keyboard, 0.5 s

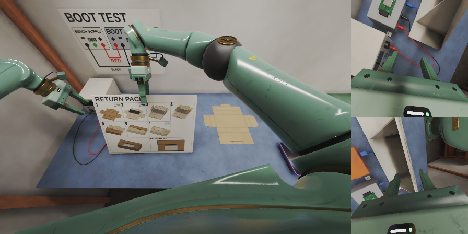R -122 346 335, 1 87 -50, 1 -50 -87, 50. L -433 423 352, 43 90 7, 18 -1 -98, 60. Base. Head -13 55. Camera 601, 0 82 57, 100 0 0

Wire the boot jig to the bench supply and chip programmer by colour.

R> d17 r48 w14 i2 L> a1 r13 s9 q1
